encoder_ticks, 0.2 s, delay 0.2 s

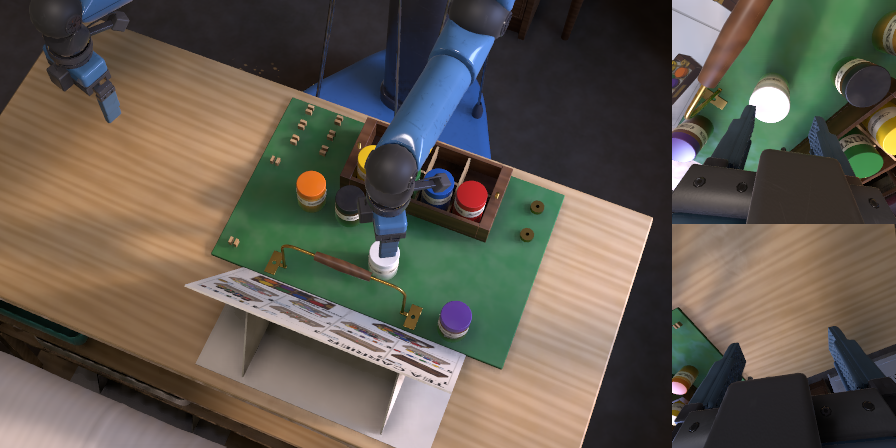R joints 9 31 79 0 -109 2, 602 -302 233, 0 0 -100, -20 -98 0, 94. L joints 1 17 79 0 -97 -55, 540 223 118, 0 0 -100, -81 -58 0, 61. Torso joints 815. Base. Camera 1191 489 1614, -38 -21 -90, -48 88 0
2154,2397,2945,2046,803,2076,94,2059,2240,2952,2050,950,1419,61,815,0,0,2048

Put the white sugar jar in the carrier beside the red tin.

2154,2397,2945,2046,803,2076,94,2073,2270,2890,2049,985,1405,61,815,0,0,2048
